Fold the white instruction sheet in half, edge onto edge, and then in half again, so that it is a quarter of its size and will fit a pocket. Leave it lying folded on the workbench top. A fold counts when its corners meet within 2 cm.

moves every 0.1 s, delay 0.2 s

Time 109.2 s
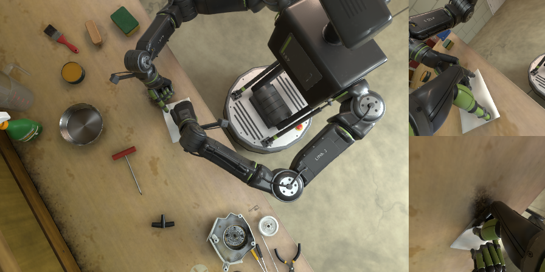C583 R468762310535548420504585553000t510540624i517549625m507545562r490543555l478542551e486741398 L490762305499600501531501405070t514512623i514397624m506456574r490460567l478461559e561717244

L502495500t502498501
L502487500t501495502i501505501
L501482500t501489501i501512501e498488501
L501483500t500488500i500511500
L503489498t500489500i500507499
L505496495500499500500t500489500i500509500
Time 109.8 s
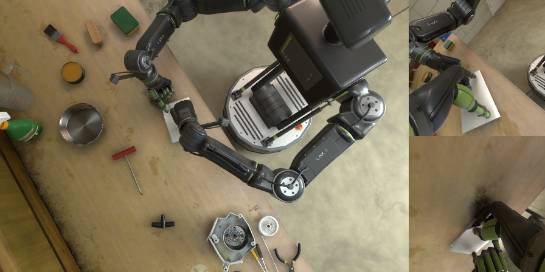C583 R468762310535548420504585553000t510540624i517549625m507545562r490543555l478542551e486741398 L490757305500600500531500405056t515503625i515407627m506456574r490460567l478461559e560713244

L506499493t500498500i500502500r500500499
L506499493500499500500t500499500i500501500m500500499
L506499495t500497500i500503500m500500501
L505499495500499500500m500500501
L505499494
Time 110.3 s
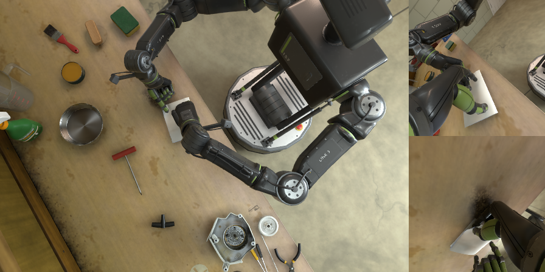C583 R468762310535548420504585553000t510540624i517549625m507545562r490543555l478542551e486741398 L493755303500600500532500405044t515494625i515413626m506456574r490460566l478461559e563713242

L506498494500499500500t499500500i500500499m500500499
Lt499500500i500501500
L502500499t500498500
R501503500 L501504500t500499500i499500500
L502509500t501501500i500498500m500500501
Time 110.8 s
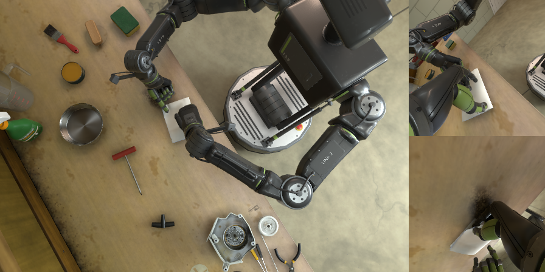C583 R468762310535548420504585553000t510540624i517549625m507545562r490543555l478542551e486741398 L495755300500600500534500406039t515490625i515417625m506456574r490460566l478461559e565713240

L502516500t500503500i500497500
L503520500
L503515500e501504499
L502504500i500499500e500500500
L501495500i500498500e499498501
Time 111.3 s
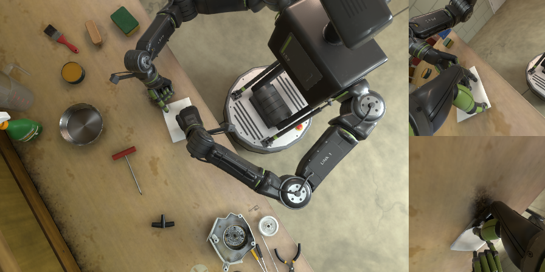C583 R468762310535548420504585553000t510540624i517549625m507545562r490543555l478542551e486741398 L495761301500600501534501406041t515492625i515416625m506456575r490460566l478461559e566716239

L500486502e497492502
L498486509e494492505
L496495514e491497508
L497509510e495504505
L499518504e497509503
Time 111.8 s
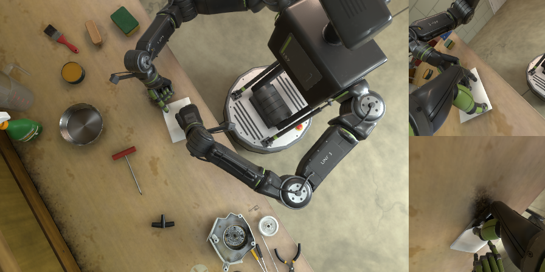C583 R468762310535548420504585553000t510540624i517549625m507545562r490543555l478542551e486741398 L495758303500600500534500406042t515493625i515414625m506456575r490460566l478461559e564714241

L501513500
L501504499t500499500i500501500m500500499
L501495499r500500499
L500486501m500500498l501500499
L498487508
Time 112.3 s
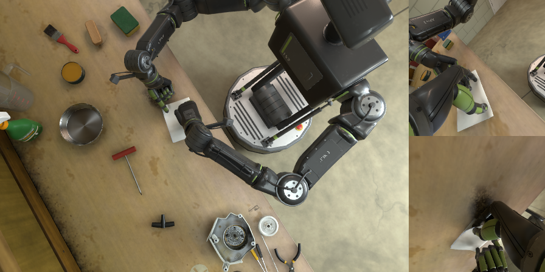C583 R468762310535548420504585553000t510540624i517548625m507545562r490543555l478542551e486741398 L494761305500600500534500406042t514493625i515415625m506456574r490460566l478461559e563716242

L496496513i500499500m500500501r500500501l500500501
L497509510l500500501
L500517503
L501513500
L501504499
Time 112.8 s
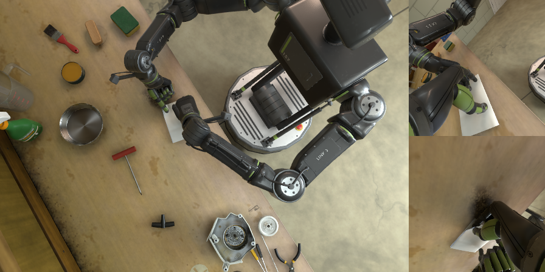C583 R468762310535548420504585553000t510540624i517548625m507545562r490543555l478542551e486741398 L492761309500600500534500406042t515492625i515415625m506456574r490460566l479461559e561716244

L501495500e500494500
L500486502t501500500i500499500e498490501
L498487508t501500500i500499500e496491505
L496495513
L497509510
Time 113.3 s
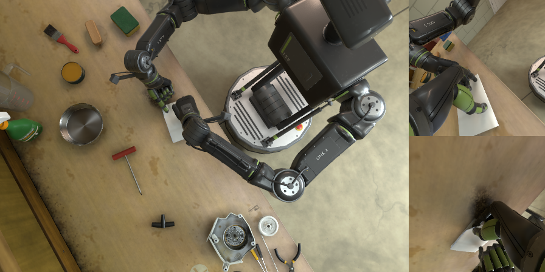C583 R468762310535548420504585553000t510540624i517548625m507545562r490543555l478542551e486741398 L492758310500600500534500406042t515492625i515414625m506456574r490460566l479461559e560713245

L499518503
L501513500
L502504499
L502494499t500499500
L501484499
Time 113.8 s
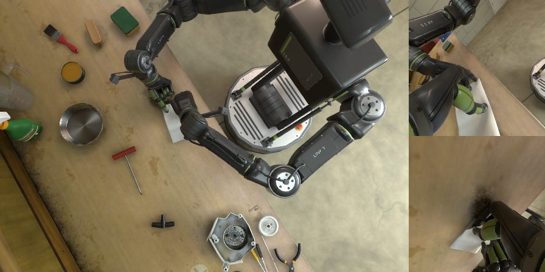C583 R468762310535548420504585553000t510540624i517549625m507545562r490543555l478542551e486741398 L491761314500600500534500406042t515493624i515414625m506456574r490460566l479461559e558716247

L501485499
L501493500
hold
hold
L495496488i500501500
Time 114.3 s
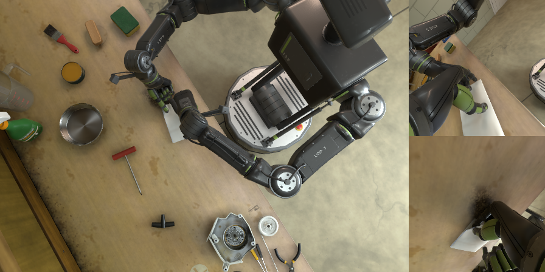C583 R468762310535548420504585553000t510540624i517549625m507545562r490543555l478542551e486741398 L491757313500600500534500406042t515492624i515414625m506456574r490460566l479461559e558713247

L489495478t500499500i500502500
R501501500t506509497i501495498m500500502r500499502l500499501 L489501476t500499500i500501500
R501500500t505498499i499506500m500499504r500498506l501499502 L493508481t500501500i500499500e501504499
R501498500t505491500i498515501m500499510r500499506l501498507 L497513489t500502500i500498500e501504499
R502496500t505490501i497516501m499499507r500498508 L500516496
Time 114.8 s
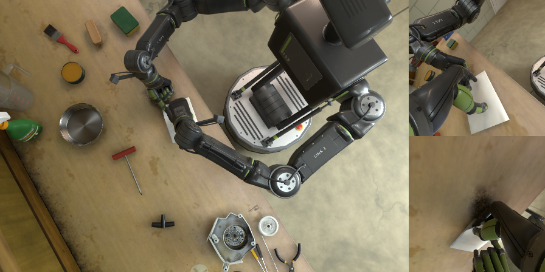C583 R468761310535548420505585553000t510539624i517549625m507544564r490542558l478541552e486741397 L486758305500600500534500406041t515492624i515415625m506456574r490460566l479461559e558715247

R502496500t504492501i498517501m499500506r500499505 L501510500
R502497501t501497500i498516501m500500504r500499503l500500502 L502504500i500499500
R501498501i498516502r500500501 L501504500i500498500
R500499502i497515502
R497501508i497514502l500499501
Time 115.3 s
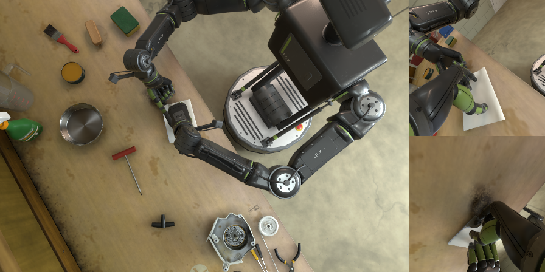C583 R468759310535548420504585553007t516529624i516560623m506543574r490540566l479540559e486740397 L486761304500600500534501406043t515493624i515414625m506456574r490460566l479461559e558716247

R494501516e500496513
R492500522i498511502e499490520 Lt500501500
R490497524t499496500i498515501 Li501498501
R490487524i498514501
R491476522t500497500e497480514 Li500497500
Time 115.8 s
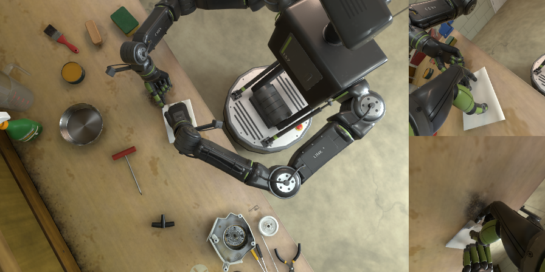C583 R466758317535549420505585553010t515529624i515567625m507543574r490540566l478539560e485737402 L486761304500600500534500406043t515493624i515414625m506456574r490460566l479461559e558716247

R492471518i500500501e496473513 Li500496500
R494472514i501491500e497475510
R498482508i502490499e499487505 Lt499501500
Ri501493499e499495500 Li499495500
hold
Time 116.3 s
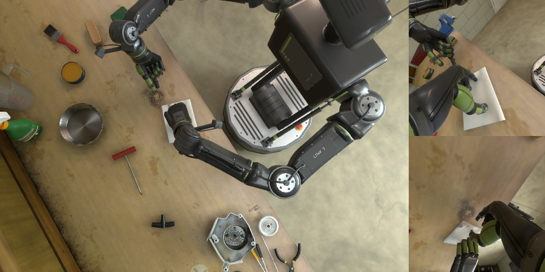C583 R461746327535549420505585553017t515526624i514573626m507543574r490540566l478539560e485727410 L485761304500600501534501406043t515493624i515414626m506456574r490460566l479461559e558716247

Ri500498500 Li500495499
R500498501 L501502500t500499500i500499499
R498495507 L500492500i500498500m500500499r500500499
R495491514 L496480501t500498500i500501500l500500499
R493487519e501489510 L485474501499503501500t500498500m500500498
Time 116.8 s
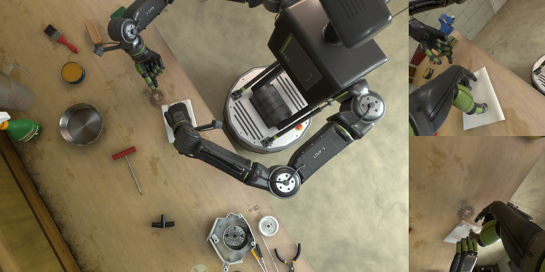C583 R460745328535549420505584553015t515526624i515568625m507543574r490540566l478539560e485726411 L485761304500600500534500406043t515493624i515413625m506456574r490460566l479461559e558716247

R492485522e502485513 L476478501499506502500t500498500r500500499
R492486521e502487511 L471488502499507502500t500501500m500500501r500500501l500500501
R494489517e501490507 L473498501499506502500t500504500i500497500
R498493508 L483509501
R501497502 L493518501500501501500i500498500
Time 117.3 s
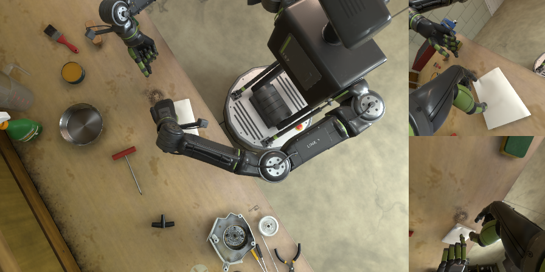C583 R455739339535548420505585553015t515526624i515568625m507543574r490540566l478539560e486719417 L472753305498600499525500403042t515492624i515414625m506456574r490460566l478461559e548712262

R502498499 L497523501
L497522501
L498513502
L500503501499500501500
L501493500
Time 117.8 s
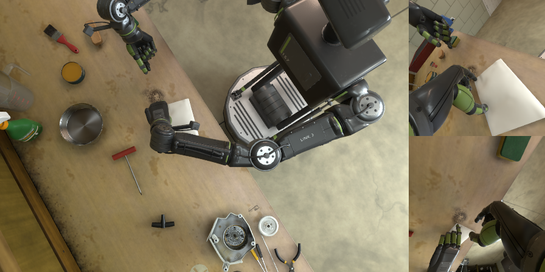C583 R456738339535549420505584553015t515526624i515568625m507543574r490540566l478539560e486719417 L469762306497600500524501403046t515496624i515413625m506456574r490460566l478461560e546717267

L501480500t500498500i500498500
L503467499t500499500e499479501
R503498499 L506465498
L506477498
hold
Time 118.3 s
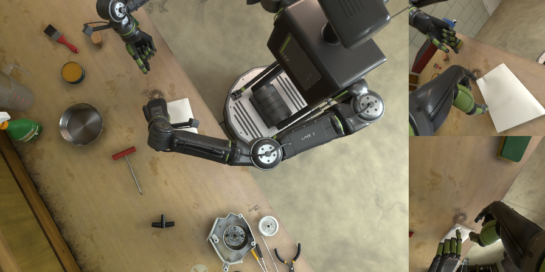C583 R455738340535549420505584553015t515526624i515568625m507543574r490540566l478539560e486719417 L469751305497600499524500403046t515495624i515411625m506456574r490460566l478461560e546710266

L501498500
hold
hold
hold
L503499499
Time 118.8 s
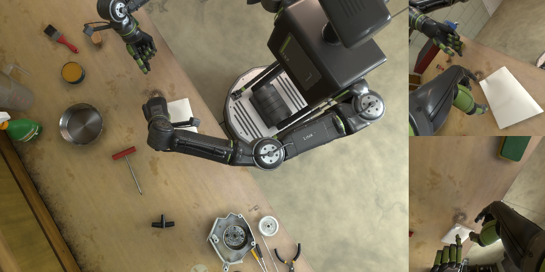C583 R455738340535549420505584553015t515526624i515568625m507543574r490540566l478539560e486719417 L469749305497600499524500403046t515495624i515411625m506456574r490460566l478461560e546709266

hold
R502498499
hold
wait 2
R505507494500503500500t500504500i500495500 L511501499t500498500i500502500
R508516487499506500500 L521504497m500500499r500500499l501500499
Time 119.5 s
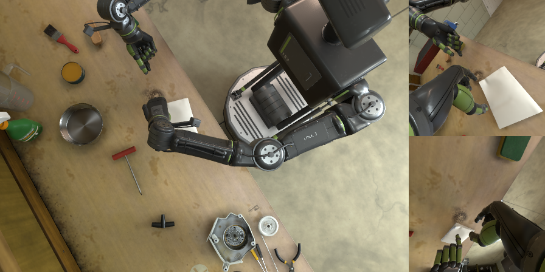C583 R455738339535549420505584553015t515526624i515568625m507543574r490540566l478539560e486719417 L469749305497600499524500403046t515495624i515411625m506456574r490460566l478461560e546709266

R510522482499508500500t500504500i501495500 L528506495i500502500m500500499l501500500
R510524479499508500500t499504500i500497500 L532506496m500500501r499500500
R510524479500507500500t499500500m500500499l501500499 L530506497m500500501r500500501
R509521480500506500500t500499500i500498500r500500499 L524506497t500503500i500497500
R508517482499504500500t501500500r499500500 L514513498e508506490
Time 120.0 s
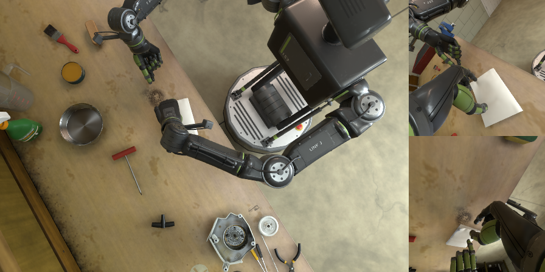C583 R459748331526548416511585551006t515531624i515562626m507543574r490540566l478539560e486725417 L482752303496600499524500403043t515493624i515413625m506456574r490460566l479461559e556712250

R506513482r500500499 L505520500e504508497
R506510483t500501500m500500501r500500501 L501522500
R505507486t500502500i500501500l500500501 L501518500
R504503492 L502511500
L502504499
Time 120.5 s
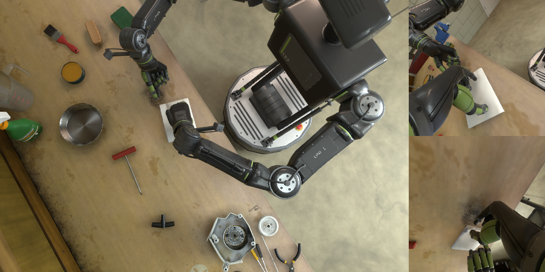C583 R462757321522547414514585550006t515531624i516560626m507543574r490540566l479539559e485728413 L486761303497600499524500403047t515496624i515411625m506456574r490460566l479461560e558717247

hold
R500500500
hold
Li500499500
L502504499499499499500
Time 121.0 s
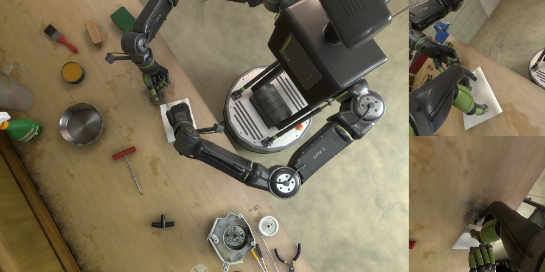C583 R462758320522547414514585550004t515532624i516561626m507543574r490540566l479539560e485729412 L486761303496600500524501403047t515496624i515411625m506456574r490460566l479461560e559717247

R500499500
Lt501501500i500499501
hold
hold
Lt501501500
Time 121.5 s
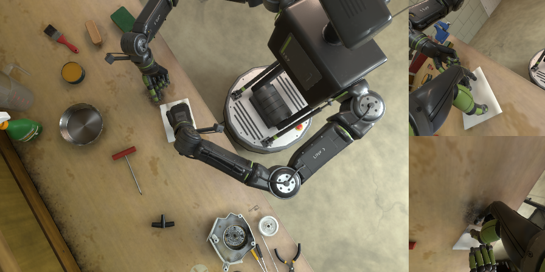C583 R462758320522547414514585550004t515533624i516561626m507543574r490540566l479539560e485729412 L486761303496600500525501403047t515496624i515411626m506456574r490460566l479461560e559717246

R502500494 Lt500498500m500500499r500500499
R503500485 Ll500500499
R503500481501501499500
R504500484502502496500 Lm500500499r500500499l500500499
R505500490504507489500
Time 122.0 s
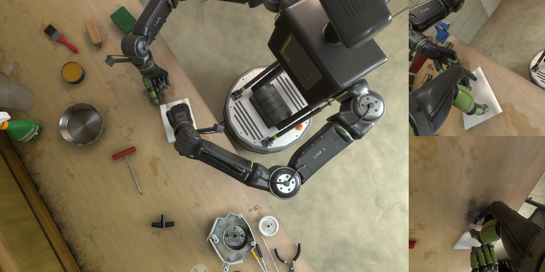C583 R462758316522547414514585550004t515533624i516561626m507543574r490540566l479539560e484729407 L486761303496600500525501403047t515495624i515411626m506456574r490460566l479461559e559717246

R507500496508514478500
R508501500512518471500
R508501502514519469500
R508502503514520470500
R507502503514521471500
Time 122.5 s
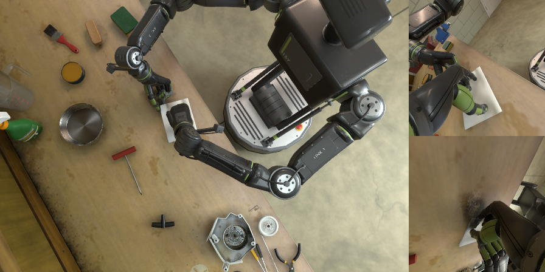C583 R465759312521552417553565554004t515533624i516561626m507543574r490540566l479539560e483730399 L486761303496600500525501403047t515495624i515410626m506456573r490460565l479461559e559717246

R505502503514520473500
R502502502512519475500
R501501501509515482500
R501500500504507492500
R500499504500502498500
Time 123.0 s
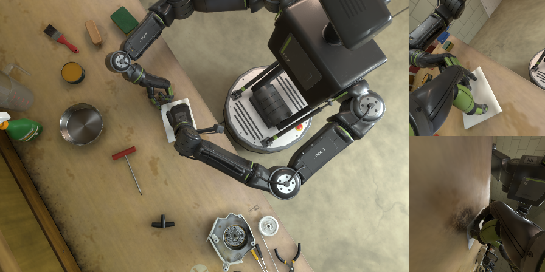C583 R467761314520561423592515536005t515532624i516561625m507543574r490540566l479539560e484732395 L486761303496600500525501403047t515495624i515410626m506456573r490460565l479461559e559717246

R498498513
R495494520499496505500 L501503500
R493487523497489514500 L501500500t500501500
R492479524494483520500t499495500i499505500 L501494500i500500499m500500501r500500501l500500501
R490474523491481524500 L501485500t500502500
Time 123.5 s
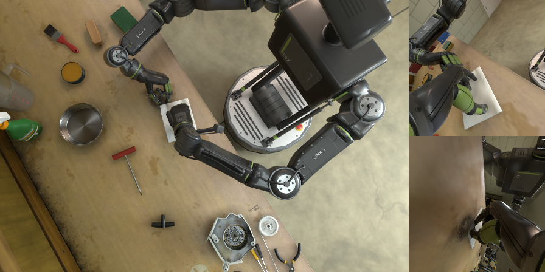C583 R465759320519562424592516536005t515532624i516561626m507543574r490540566l479539560e483730400 L486761303496600500525501403047t515495624i515410626m506456573r490460565l479461559e559717246

R491472520489480526500t500494500i500506500 L501476500m500500501
R494473517489480526500i500504500 L502471501m500500501
R497480511492484520500i500502500 L502476500
R500490504496492510500 L502488499
R501497500 L501497499
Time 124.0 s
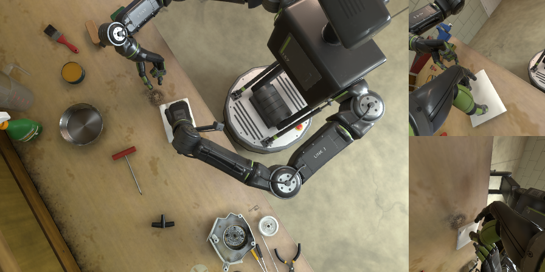C583 R460746331520557420557560556014t515526624i515568625m507543574r490540566l479539560e484723410 L486751303497600499525500403048t515497624i515410625m506456574r490460566l479461559e558712247

hold
hold
R500494503t500488500i500512500e500492502 L505490495t500511500i500489500e504493497
R499488507t500476500i500524500e500486505 L509481490t500516499i500486500
R498483510t500470500i500529500e501486506 L513477482i501488498
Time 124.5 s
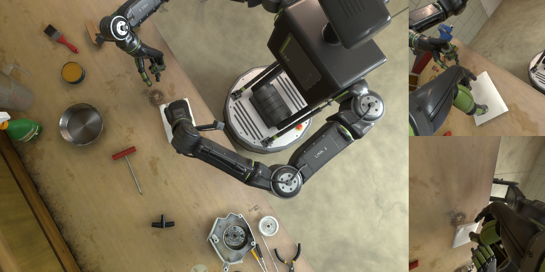C583 R460745332520556420551564557015t515525624i515568626m507543574r490540566l479539560e484721411 L486750303497600499525500403049t515497624i515410625m506456574r490460566l479461559e559710247

R497481512t500476499i500523499e500485504 L518477475
R496479513t500484498i500514497e500484505 L521477469501500500500
R496479513i500506498e502484504 L523478465
R496479513e501483503 L525479463
R496480513e502482504 L525480464
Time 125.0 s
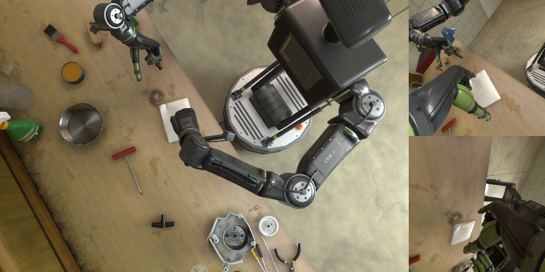C583 R458736338520556420552564557068t515489623i515602625m507543574r490540566l479539560e485713414 L494738290497600499525500403070t515512623i516399625m506456574r490460566l479461559e568705238

R497483511e502485503 L522484469
R498487508 L517487476
R499492505 L512493483
R499493503e500494498 L508495488
Re501494500 L505497494
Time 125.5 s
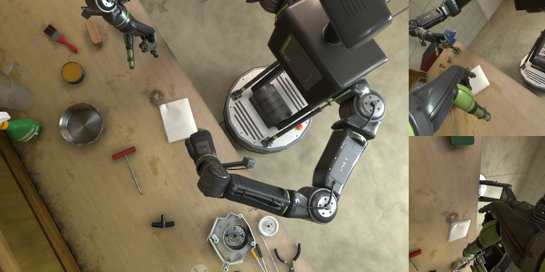C583 R456727344520556420552564557071t515488623i515604624m507543574r490540566l479539560e485706416 L505730273496600499525500403070t515512623i516399625m506456574r490460566l479461559e579703231

hold
R502499500
hold
hold
hold
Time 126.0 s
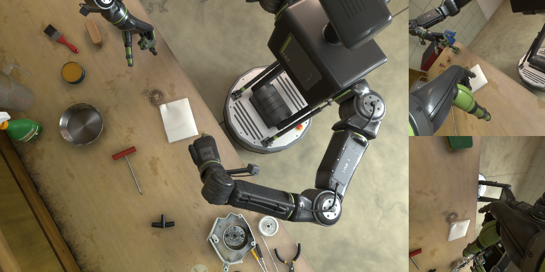C583 R455726345520556420552564557071t515488623i515604624m507543574r490540566l479539560e486705416 L506729271497600499525500403070t515512623i516399625m506456574r490460566l479461559e580703230

R502498500
hold
R502498500
hold
hold
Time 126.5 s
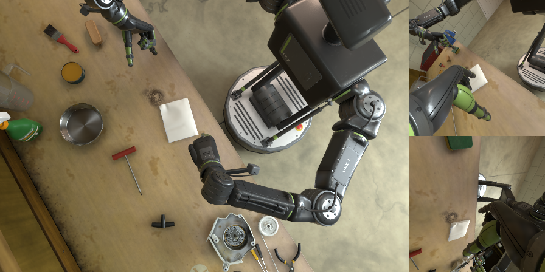C583 R455726345520556420552564557071t515488623i515604624m507543574r490540566l479539560e486705416 L506729271497600499525500403070t515512623i516399625m506456574r490460566l479461559e580703230

hold
hold
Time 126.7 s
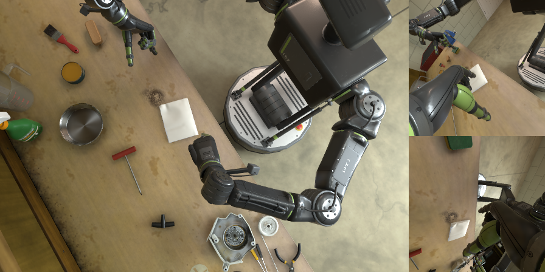C583 R455726345520556420552564557071t515488623i515604624m507543574r490540566l479539560e486705416 L506729271497600499525500403070t515512623i516399625m506456574r490460566l479461559e580703230

hold
hold
hold
hold
hold
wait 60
done
